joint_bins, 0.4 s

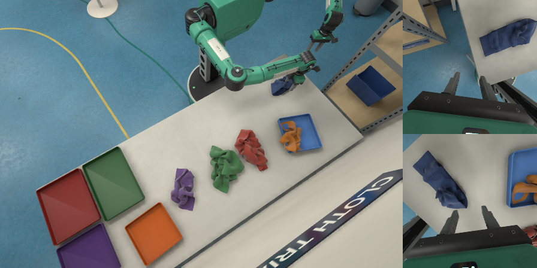R joints 89 5 -90 83 89 -92 9, 570 85 925, -1 -4 -100, 93 -36 1, 56. L joints 85 81 -86 124 93 -82 17, 448 372 924, 4 -15 -99, -44 -89 12, 48. Torso joints 581. Base. Camera 919 -716 2015, -31 17 -94, 52 85 -1

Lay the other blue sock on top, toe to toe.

128 144 133 123 129 128 151 130 120 120 129 118 138 141 76 101 128 128 128 128
